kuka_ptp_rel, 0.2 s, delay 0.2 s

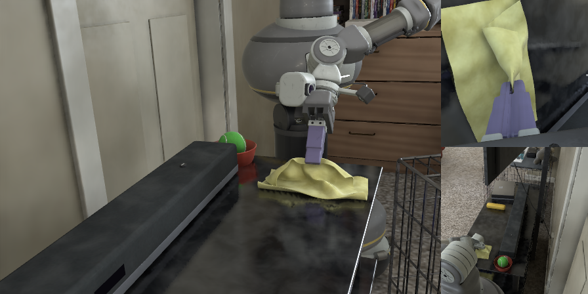R joints -35 103 -57 121 162 52 15, 444 -234 48, 48 -43 -76, 57 -51 65, 3. Torso joints 15. Camera 1128 -666 351, -89 32 -32, 36 93 -6

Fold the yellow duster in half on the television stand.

PTP_REL {A1 -0.02, A2 -0.02, A3 -0.03, A4 0.03, A5 -0.06, A6 0.00, A7 0.03}
GRIP(2.5)
